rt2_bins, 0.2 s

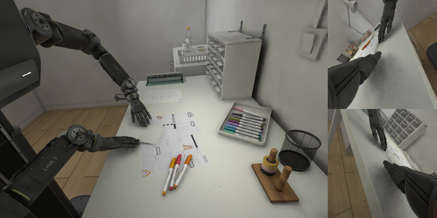R 286 93 719, 11 5 -99, 80 59 12, 25, tips 47 87 63, 22 120 82, 4 130 84, -15 122 82, -34 104 70. L 336 311 720, 10 -11 -99, -45 88 -14, 24, tips 47 -87 62, 22 -120 81, 4 -128 87, -14 -121 82, -34 -104 70. Camera 530 -374 1198, -8 86 -51, 99 2 -10

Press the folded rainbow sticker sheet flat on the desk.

0 143 120 128 128 128 128 175 128 128 128 128 128 128 128 128 128 128 128 128 128 128 128 144 121 128 128 128 128 179 128 128 128 128 128 128 128 128 127 128 128 128 128 128 128
